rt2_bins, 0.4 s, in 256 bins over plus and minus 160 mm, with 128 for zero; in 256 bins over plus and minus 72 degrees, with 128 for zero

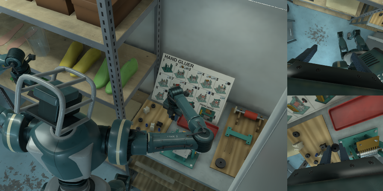R 385 -408 115, 0 0 -100, -46 -89 0, 25. L 229 221 432, 0 0 -100, -34 -94 0, 110. Base. Camera -501 -402 1421, 61 10 -79, 14 -99 -2

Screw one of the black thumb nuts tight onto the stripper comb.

0 98 86 132 128 128 128 207 128 128 128 128 128 128 0 128 128 128
